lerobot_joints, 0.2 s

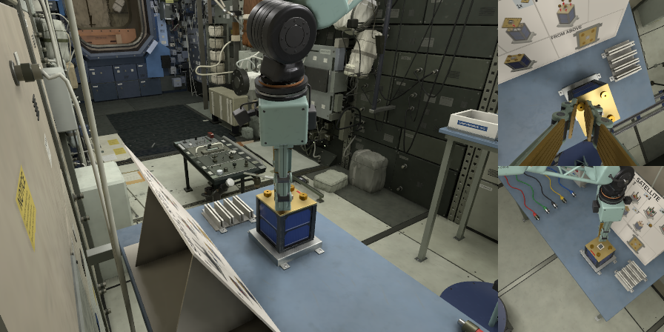R joints 12 51 76 -10 60 25, 899 -243 975, -14 -13 -98, -51 -84 18, 16. Torso joints 152. Camera 1262 250 1327, -45 -79 -42, -87 50 -1
{"j1.pos": 12.3, "j2.pos": 51.1, "j3.pos": 75.7, "j4.pos": -10.3, "j5.pos": 59.8, "j6.pos": 24.6, "grip.pos": 9, "t1.pos": 152.3}

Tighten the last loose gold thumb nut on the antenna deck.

{"j1.pos": 12.3, "j2.pos": 51.0, "j3.pos": 76.0, "j4.pos": -10.3, "j5.pos": 59.4, "j6.pos": 45.1, "grip.pos": 7, "t1.pos": 152.3}
